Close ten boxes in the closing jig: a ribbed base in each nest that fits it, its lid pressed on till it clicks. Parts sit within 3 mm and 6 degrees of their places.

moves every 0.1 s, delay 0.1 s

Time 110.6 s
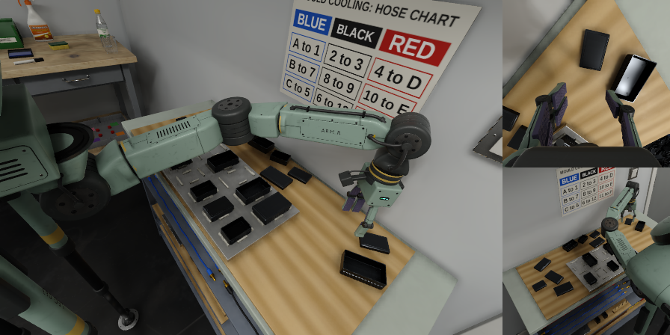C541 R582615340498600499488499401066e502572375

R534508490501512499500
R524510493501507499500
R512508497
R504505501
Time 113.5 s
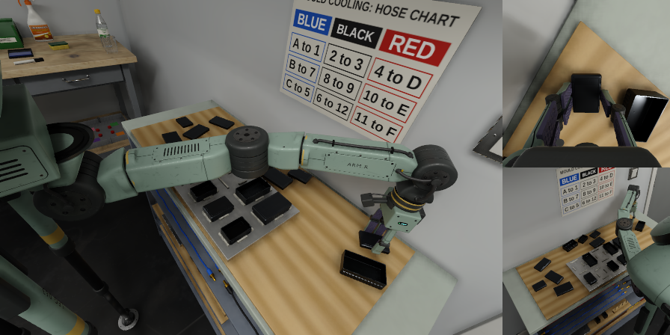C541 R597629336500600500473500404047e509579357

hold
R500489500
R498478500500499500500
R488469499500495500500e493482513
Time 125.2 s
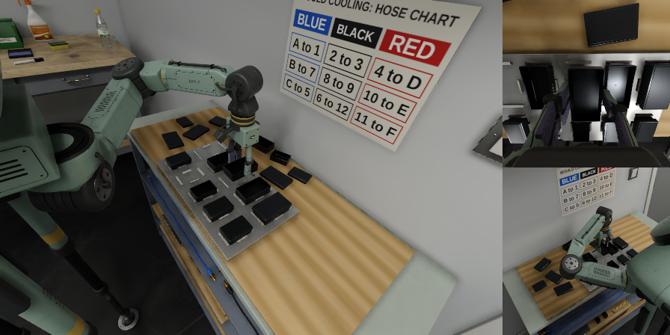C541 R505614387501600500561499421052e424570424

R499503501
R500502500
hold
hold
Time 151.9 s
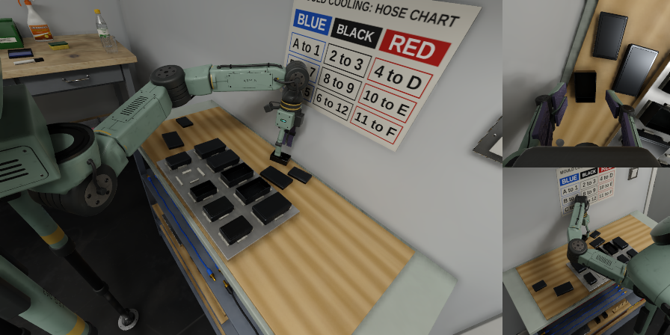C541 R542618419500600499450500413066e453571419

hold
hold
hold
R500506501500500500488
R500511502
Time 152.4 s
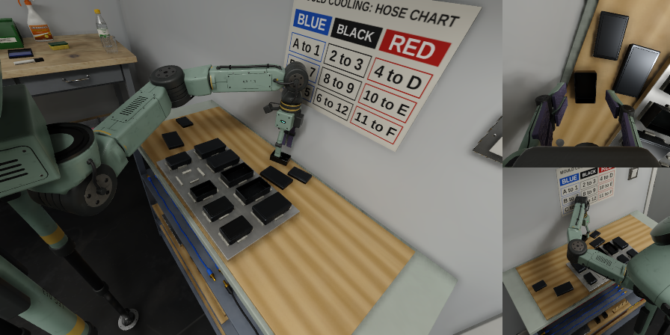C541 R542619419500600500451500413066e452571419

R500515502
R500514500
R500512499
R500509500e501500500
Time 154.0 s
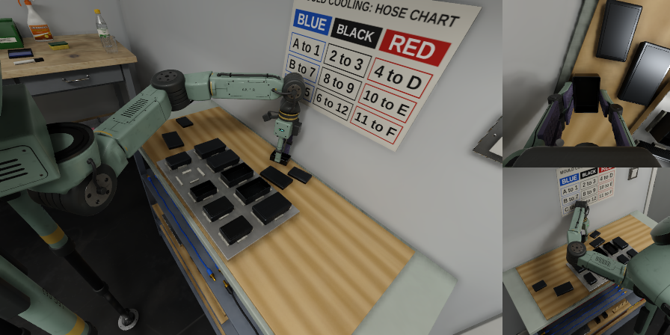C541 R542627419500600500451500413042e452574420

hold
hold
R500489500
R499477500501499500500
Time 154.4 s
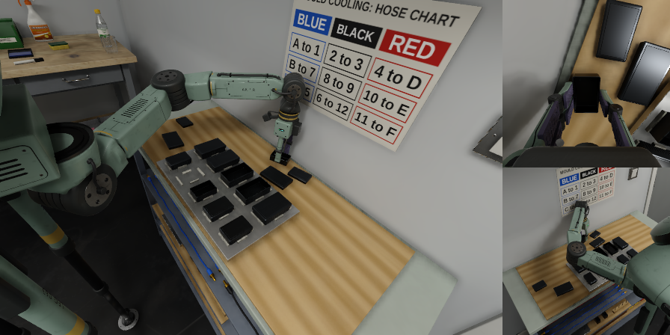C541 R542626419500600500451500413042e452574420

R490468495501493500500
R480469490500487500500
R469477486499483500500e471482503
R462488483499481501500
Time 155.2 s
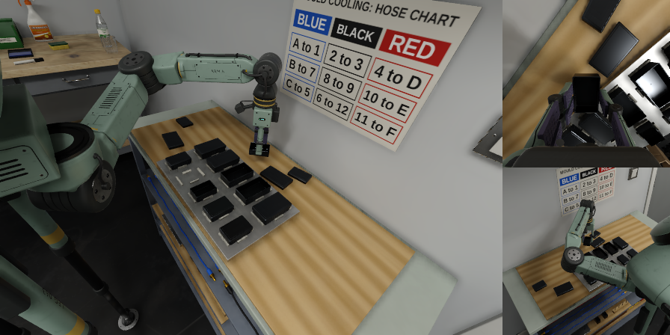C541 R519612409501600501490501400042e432564422

R457501480499480501500e460493497
R459500481499481500500e461494495
R457500481499481500500e459495493
R457501480499481501500e460494491
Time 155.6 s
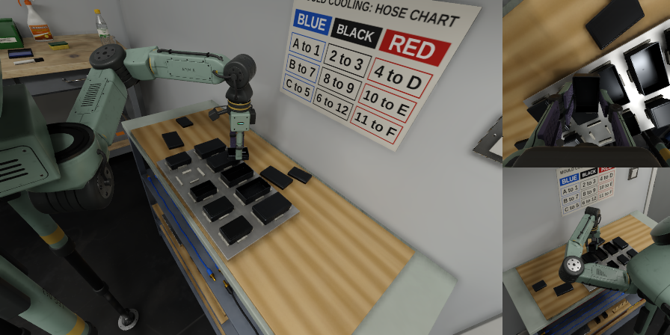C541 R501612401501600501518501402042e415561421

R457501480499480501500e460492488
R458500480499481501500e459493486
R458500481499481500500e459495483
R459502481499482500500e459497482
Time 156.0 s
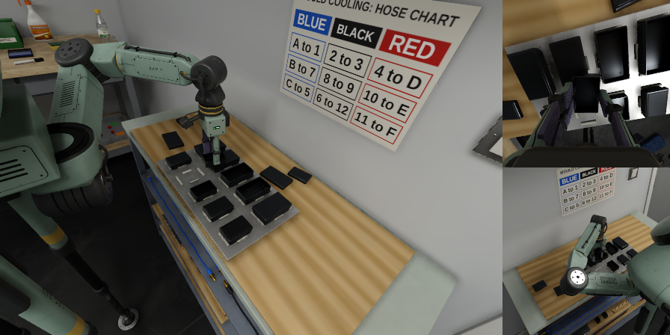C541 R482612393501600501545501411042e397558417

R462505482499485501500e462500483
R468508485499490501500e469503485
R480508491
R492505497
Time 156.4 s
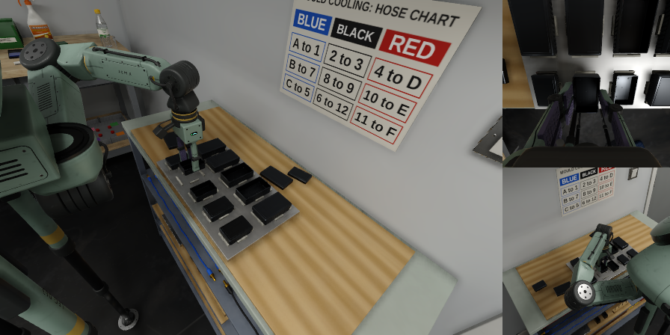C541 R467614387500600501561501421042e381558410

R499503500
R500503500
hold
hold
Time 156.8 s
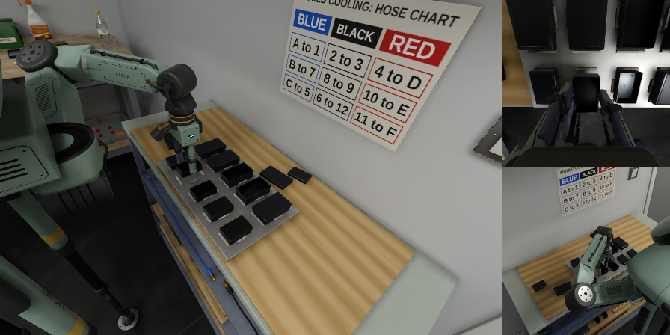C541 R466616387500600500561500421042e379559409

hold
R500504500500499500500
R500509500
R500513500
R500514500
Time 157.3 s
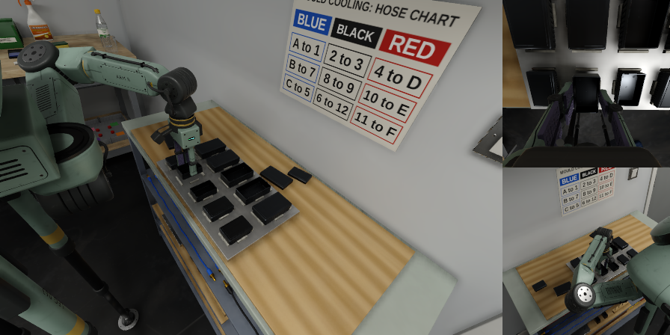C541 R466618387500600500562500421042e379559409

R500514499
R500511499
R500506500
hold
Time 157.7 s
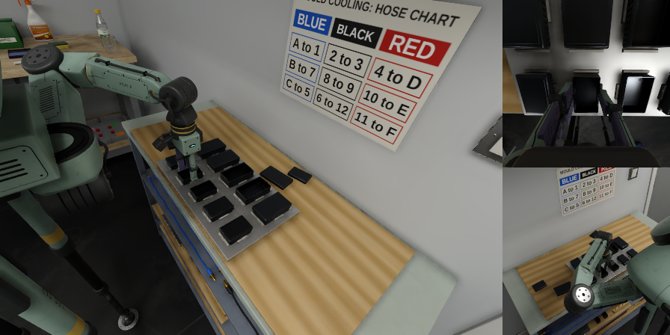C541 R466623386500600500562500421042e380561411

R500503500500500500500
hold
R500503500500500500517
hold
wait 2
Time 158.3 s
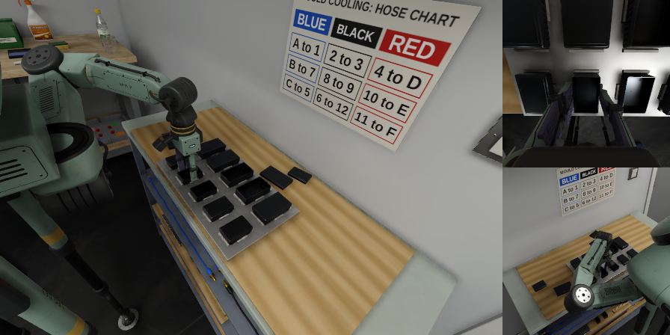C541 R466624386500600500562500421046e379562411

hold
hold
R500498501
R500488501
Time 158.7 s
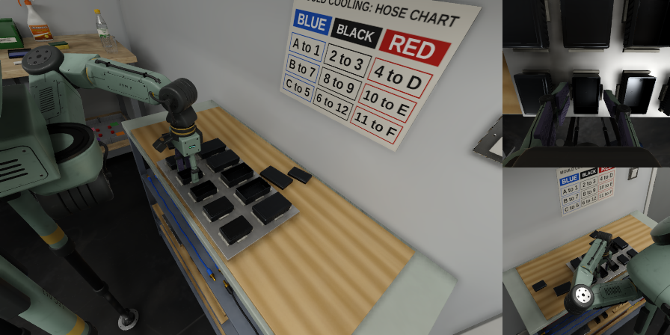C541 R466624386500600500562500421059e379562411

R499479504500502500500e497493495
R494478520500511500500e490503495
R488483539500520500500e483518496
R485492550499526500500e484528499
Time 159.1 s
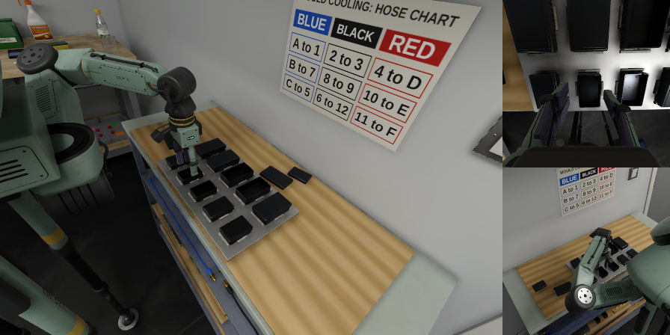C541 R466617390500600501556500417059e377561409

R484497554500529501500e486526499
R485500554501529501500e488510495
R484500555501530500500e490503493
R483500555501530500500e493496493
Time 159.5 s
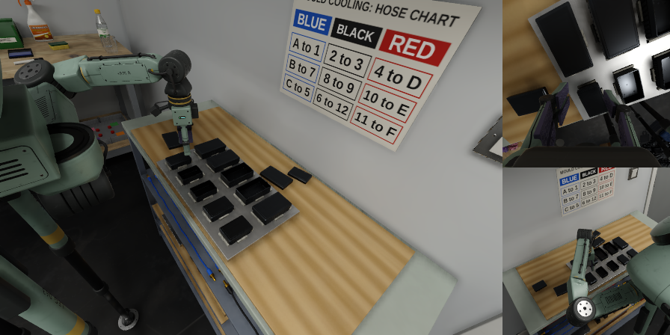C541 R460615412500600499520499402059e371570408

R483501556501530500500e497499497
R484501556501529501500e501496500
R484501556502529500500e505495502
R485500554502529500500e505500504
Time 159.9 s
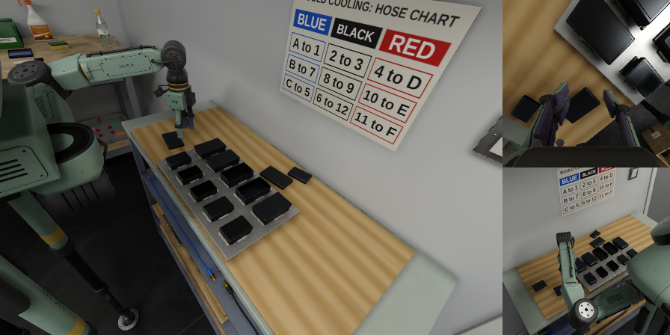C541 R453615435500600499477499403059e369570407

R484500555502530500500e509508509
R485501554501529500500e513509512
R484502555501528500500e514509512
R486507547502522501500e514507511
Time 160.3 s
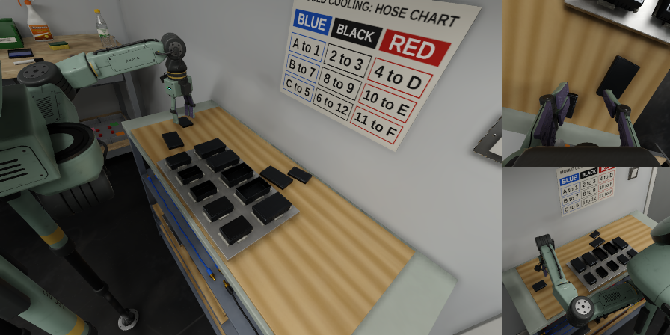C541 R447614458501600499439500421059e373572410

R489511539502515501500e512507509
R494510522501507500500
R498506509
R500504502
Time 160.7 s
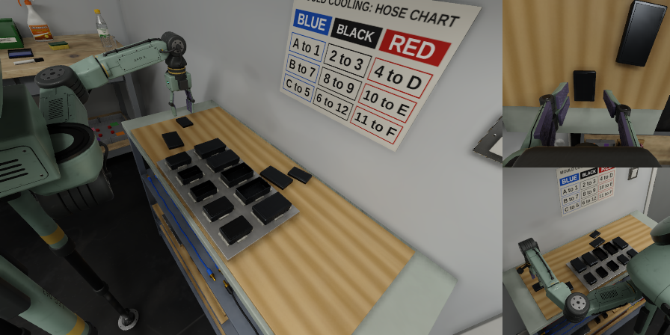C541 R443618474501600499422500437059e378575414

hold
hold
hold
R501506501
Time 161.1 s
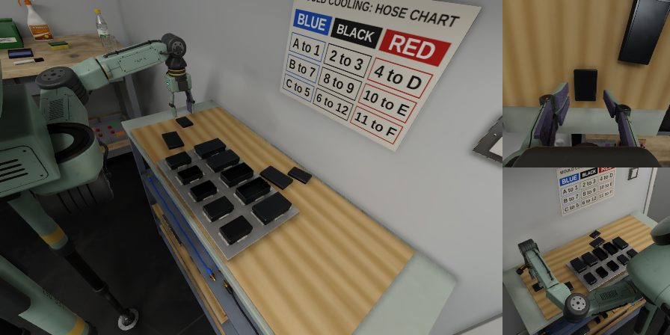C541 R443619474501600500422500437059e378576414

R501512502501500501500
R501518501
R500520500
R500517500
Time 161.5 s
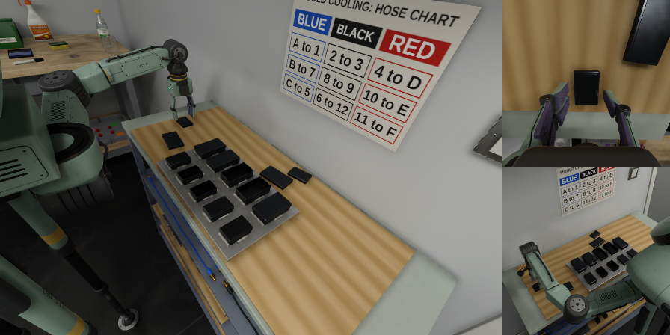C541 R443624475500600500422500437059e378578414

R500512500e499502500
R500505500e499498499
hold
R500500500
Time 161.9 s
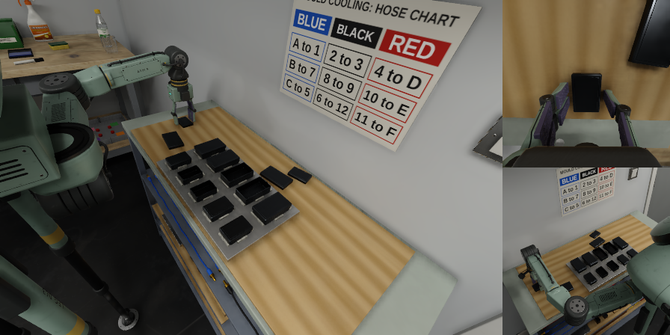C541 R443629475500600501422500437059e377580414

hold
R500500500500500500479
hold
hold
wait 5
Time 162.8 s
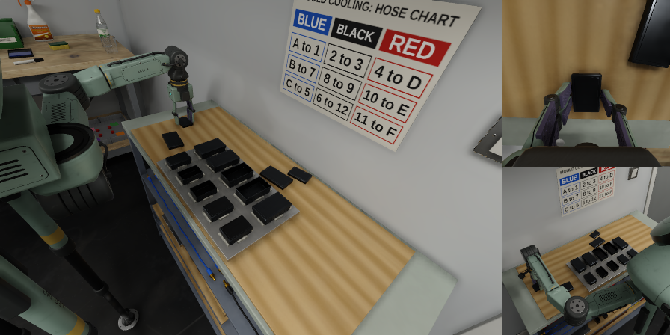C541 R443629475500600501422500437048e377580414

hold
hold
hold
hold
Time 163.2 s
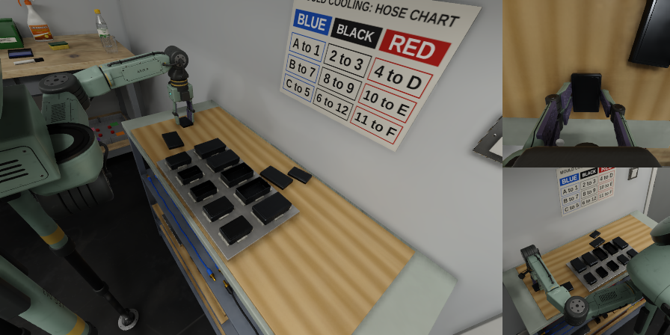C541 R443629475500600501422500437047e377580414

R500490500
R500479498499502499500
R503469489499509499500
R506467478500517500500e496482494
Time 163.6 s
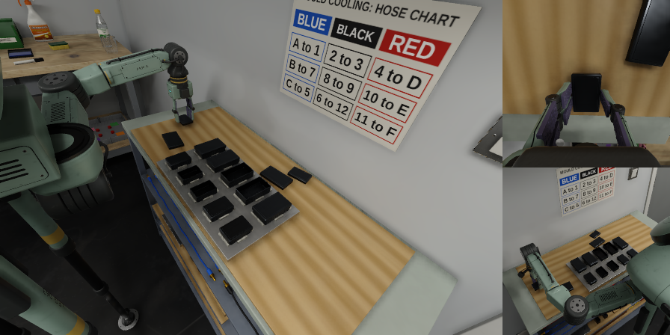C541 R443624475500600500422500438047e378578414

R510476465500523501500e491476489
R513487455500526500500e488479487
R515496450499527500500e487492489
R515499449499527500500e488502492
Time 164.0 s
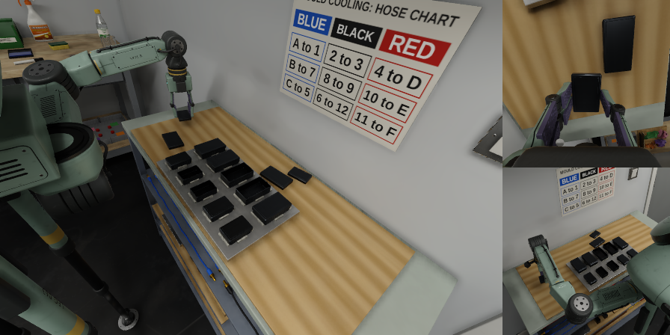C541 R447614461500600501407500464047e374570410

R515500449499527500500e491505495
R514501449499526500500e494503496
R514500450499526500500e495494494
R515500451499526500500e498487494
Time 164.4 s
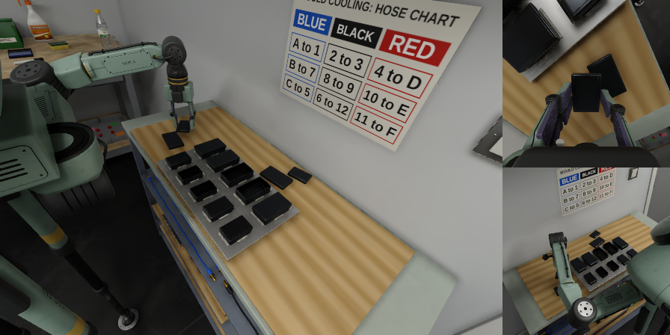C541 R452614439500600501400500503047e370570407

R515500450499527500500e499491497
R515501449499527500500e503500503
R515501448499527500500e506502506
R515500449499527500500e510503509
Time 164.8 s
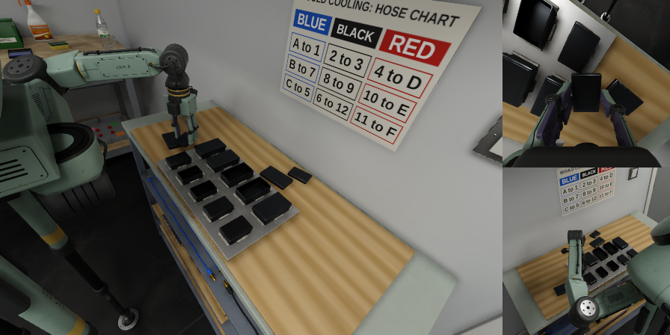C541 R458614418500600501409500541047e369567406

R515500450498526500500e514501511
R515502450498525500500e518501513
R513504457499519500500e517499512
R511506464499512500500
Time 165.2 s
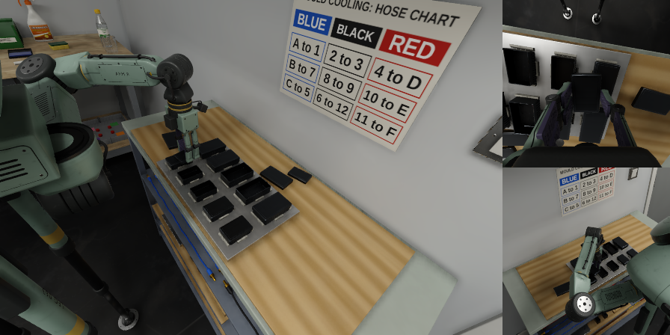C541 R463614397500600501430500572047e375567410

R507506478499505499500
R503505491
hold
R500502500500500500500
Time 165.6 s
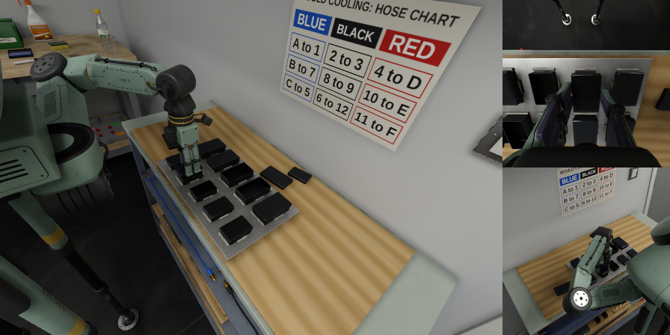C541 R466616386501600500439500579047e380567413

hold
hold
hold
R501502500
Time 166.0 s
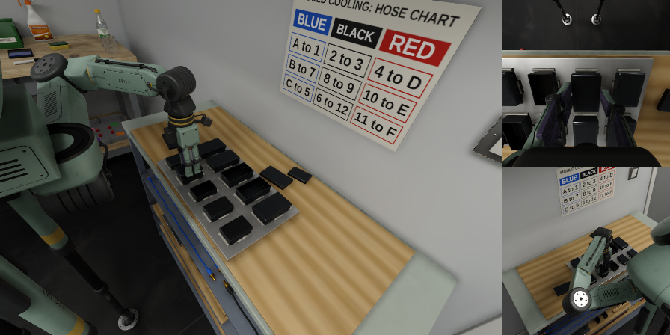C541 R466617386501600500439500579047e380567413

R501506500
R501509500
R501510500
R500510500
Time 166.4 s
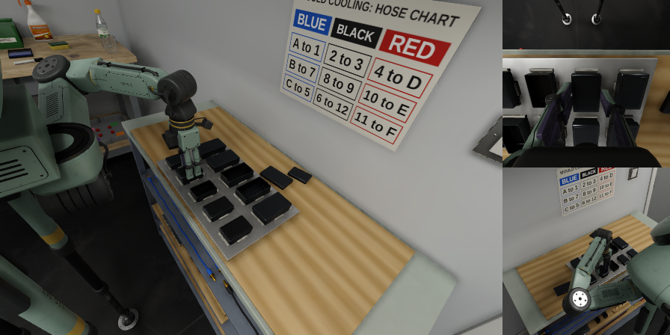C541 R467620386500600500439500579047e381568413

R500510500e499502500
R500509500e499501500
R500509500
R500506500
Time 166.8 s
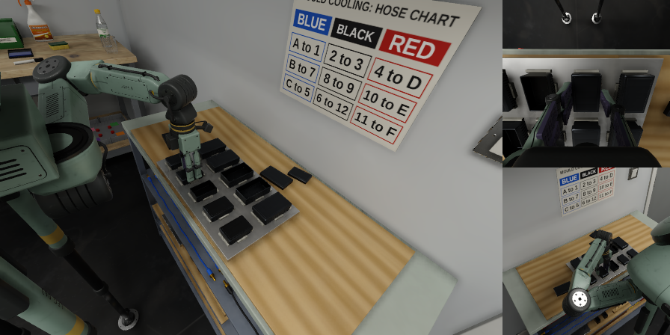C541 R467622386501600500439500579047e381569414

R500502500
hold
hold
hold
R500502500500500500522
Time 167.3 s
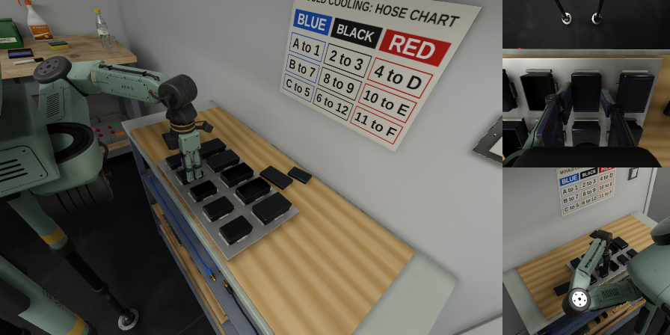C541 R467622386501600500439500579047e381569414

hold
hold
hold
hold
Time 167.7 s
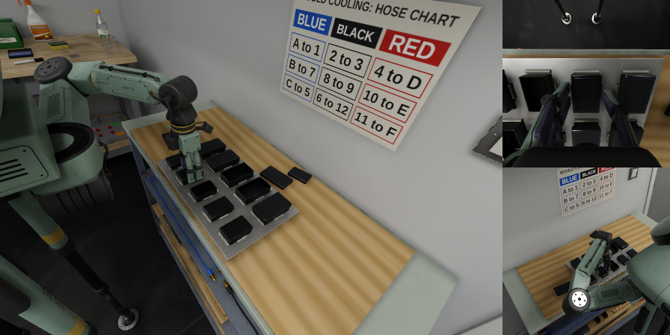C541 R467622386501600500439500579060e381569414

hold
R499495501
R499486501
R495482509500493500500e493490492
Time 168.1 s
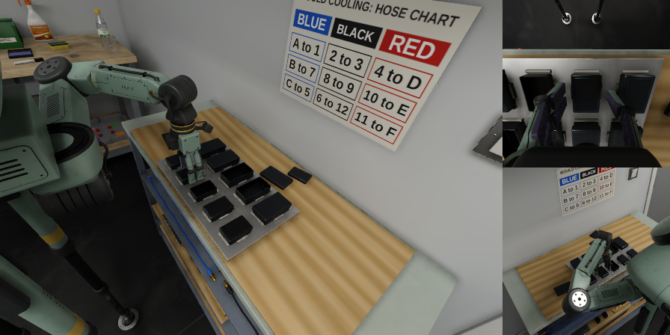C541 R467622387501600500439500579069e380569414

R489484521500482501500e483490487
R483490532499473500500e475494481
R480495536499470500500e474496480
R479499537500469500500e477496480
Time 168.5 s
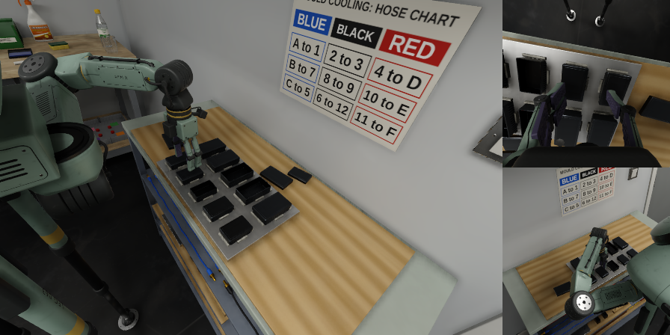C541 R463615394501600500423501563069e374566409

R480500537501469501500e481496483
R480500537501471501500e485496485
R480500537500471500500e487496486
R480500537500470500500e489494487
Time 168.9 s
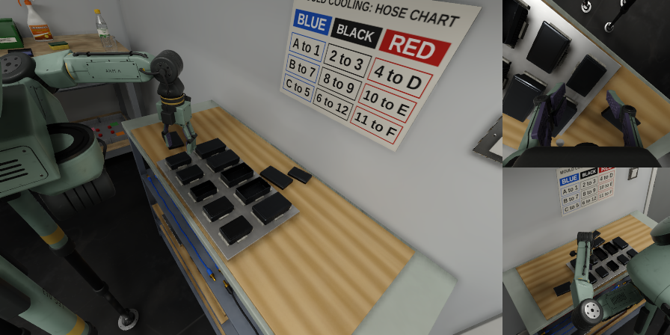C541 R454615410500600500403500523069e365565401

R480500537501470500500e492494489
R480501537501470501500e494493491
R480502537501470500500e497495494
R482504534501473500500e498497496
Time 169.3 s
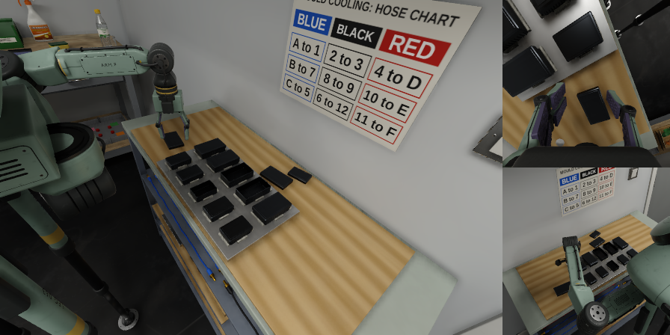C541 R446615426500600499402500479069e361563397

R485508529500480500500e499500499
R489509520500488500500
R495507510
R499504503
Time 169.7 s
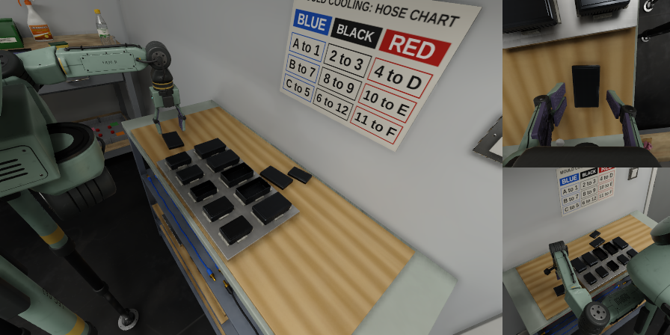C541 R440618439501600499413500450069e360563396

R500503500
hold
hold
hold
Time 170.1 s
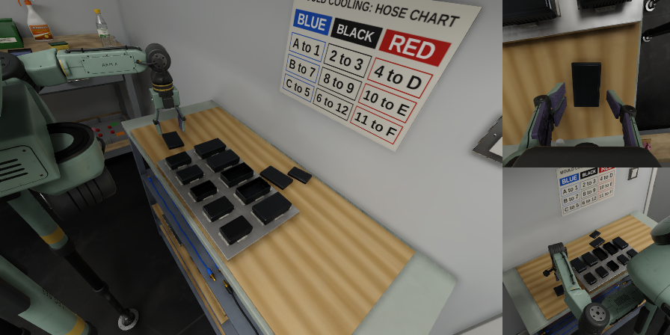C541 R439619440501600500414500450069e360563396

R500506500
R500512500501500501500
R500517499
R500519499500500500500
R500516500e499506501
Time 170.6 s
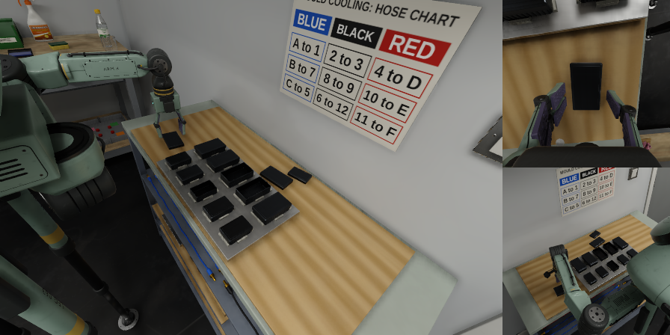C541 R439624439500600500414500450069e360565397

R500511500e500501500
R500505500e500501500
R500502500
hold
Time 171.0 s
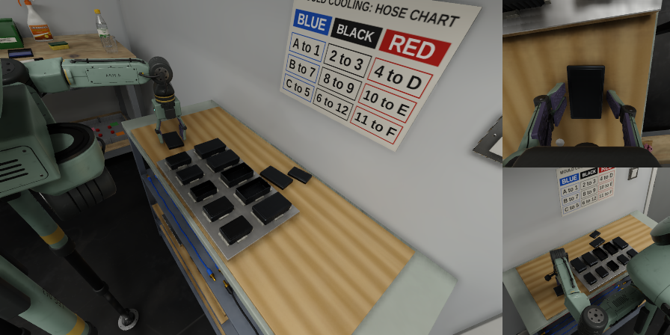C541 R439629439500600500414500450069e360567397

hold
R500500500500500500479
hold
hold
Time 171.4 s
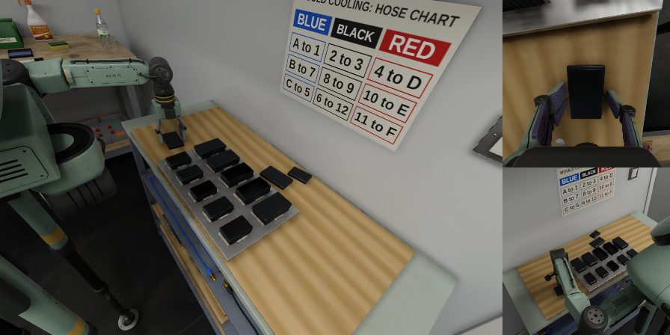C541 R439629439500600500414500450066e359567397

hold
hold
hold
hold
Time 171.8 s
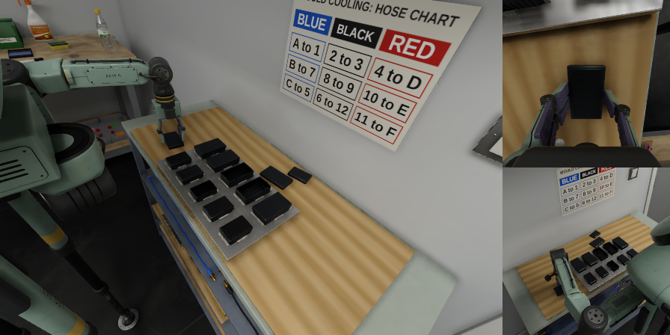C541 R439629439500600500414500450057e359567397

hold
hold
hold
R500490500
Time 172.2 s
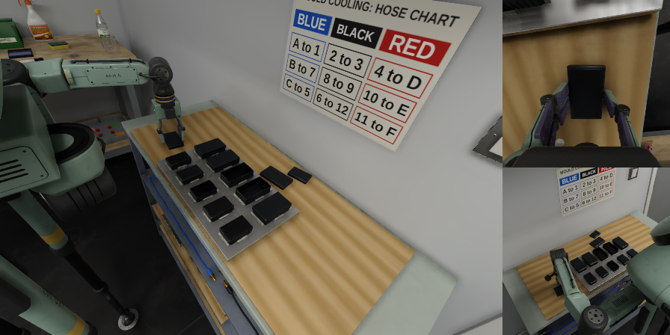C541 R439629439500600500414500450057e359567397

R502478499500501500500
R509467493500509500500e505486500
R518465486500519500500e510485504
R530474477500525500500e516489511
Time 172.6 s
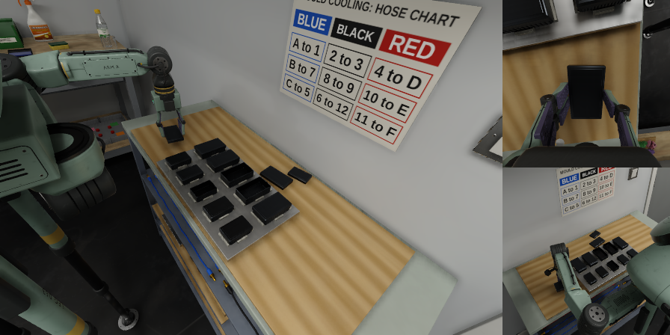C541 R443617437500600501408501462057e362562397

R538488472500526500500e520495517
R542496469500527501500e525497521
R544499467499527500500e528500523
R543500468499527500500e530501523
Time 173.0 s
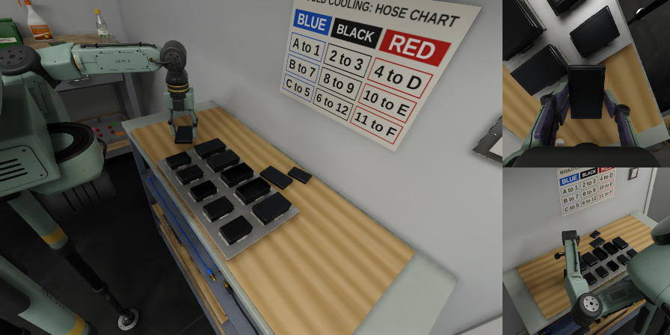C541 R457613425499600501400499495057e369561403

R542500469500527499500e532501522
R542500468500527499500e536501522
R542500468499526499500e539500521
R542500468499526500500e544500520
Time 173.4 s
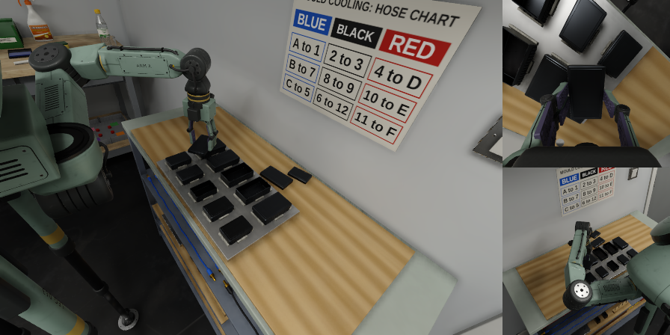C541 R475613411500600501406500534057e383561412

R543501468500527500500e547500518
R543501468500527499500e549501515
R542501469500526499500e549501512
R537502473500520499500e545500508
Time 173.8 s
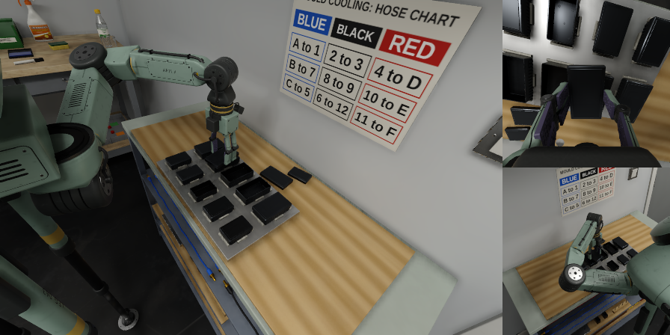C541 R493614397500600500426500568057e403560419

R530505477500513500500
R518505487
R507504495
R501503499499500499500
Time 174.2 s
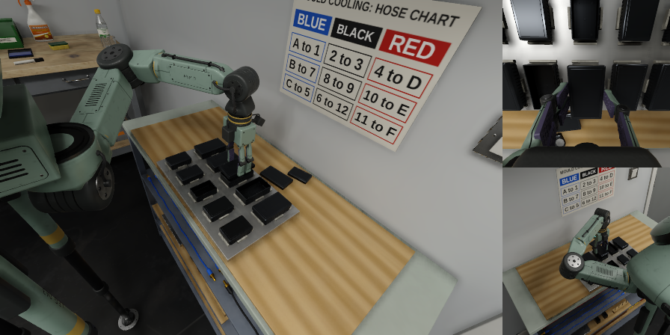C541 R504615389499600501438499579057e420560421

hold
R500501500
hold
hold
R500503500
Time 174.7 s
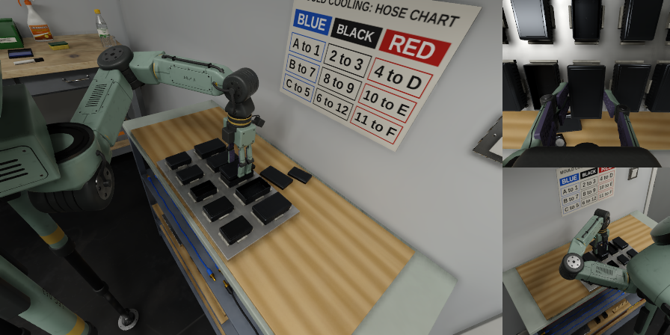C541 R503616389500600500438500579057e420561422

R500507500
R500510500
R500510500
R500510500e498502501
